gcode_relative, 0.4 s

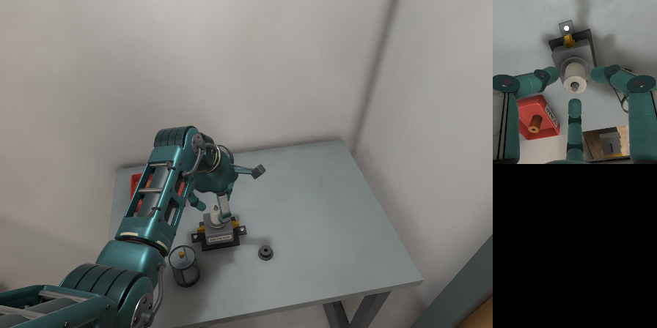R 462 -343 113, 1 0 -100, -45 89 0, 45, tips 0 -31 152, 26 15 152, -28 16 152. Base. Camera 13 -185 716, 63 -33 -71, -47 -88 -1

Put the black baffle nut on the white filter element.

G91 G1 X-47.9 Y-35.8 Z34.3 A-0.2 B-0.1 C-3.3 S46.1
M100 (middle) 1.4 0.3 -0.2
